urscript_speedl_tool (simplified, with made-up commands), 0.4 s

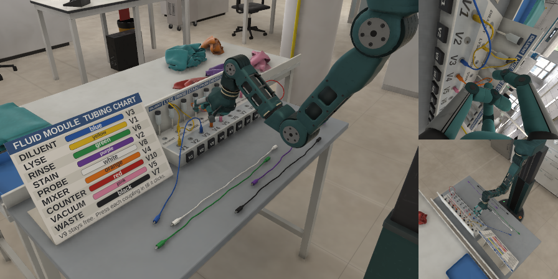R -28 573 1088, -60 60 53, -38 -80 47, 27, tips 0 30 107, 15 9 152, -16 9 152. Base. Camera 1625, 0 54 84, 100 0 0

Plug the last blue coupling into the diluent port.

speedl(in_tool([0.177, 0.043, -0.017, -0.05, 0.04, 0.70]), a=5)
rq_move(209)
set_thumb([0.000, 0.000, 0.000])
set_index([0.000, 0.000, 0.000])
set_middle([0.000, 0.000, 0.000])
set_base([0.000, 0.000, 0.000])
